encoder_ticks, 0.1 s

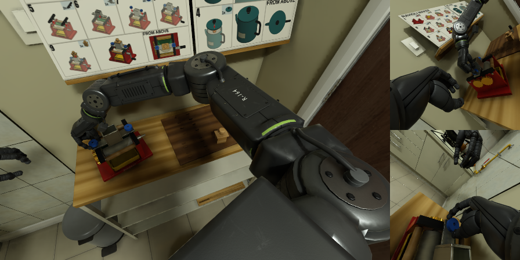R joints 88 20 -102 73 102 -41 -18, 592 19 139, 1 -1 -100, 40 92 0, 5, tips -2 25 104, 26 49 105, 6 37 61, -8 34 55, -18 33 49. L joints 76 62 -87 95 134 -30 -60, 568 184 199, 23 -39 -89, -45 77 -46, 20, tips 12 -23 104, 18 -56 105, 3 -55 105, -10 -56 102, -23 -58 92. Torso joints 741. Base. Head -38 50. Camera 116 -47 607, 51 -40 -76, -62 -79 0
3048,2270,883,2882,3213,1581,1839,5,-2,25,104,26,49,105,6,37,61,-8,34,55,-18,33,49,2912,2753,1061,3131,3573,1707,1370,20,12,-23,104,18,-56,105,3,-55,105,-10,-56,102,-23,-58,92,741,0,0,2048,1615,2614

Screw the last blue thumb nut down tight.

3049,2269,882,2882,3213,1582,1840,0,8,33,104,22,43,103,6,37,61,-8,34,55,-18,33,49,2912,2754,1061,3131,3573,1707,1369,20,12,-23,104,18,-56,105,3,-55,105,-10,-57,102,-23,-59,92,741,0,0,2048,1617,2613
